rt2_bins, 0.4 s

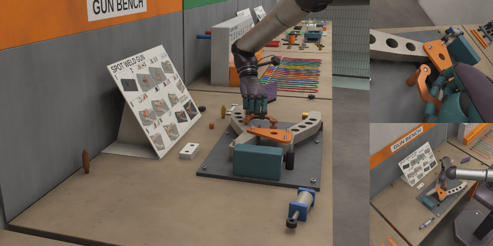R 489 104 70, -2 4 -100, -48 88 5, 3, tips 18 34 106, 19 58 108, 7 45 63, -10 42 56, -22 42 51. Base. Camera 293 1368 487, 31 -90 -32, -95 -32 -1

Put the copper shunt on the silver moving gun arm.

0 128 128 121 128 131 126 255 128 128 128 128 128 128 128 128 128 128 128 128 128 128 128 128 128 128
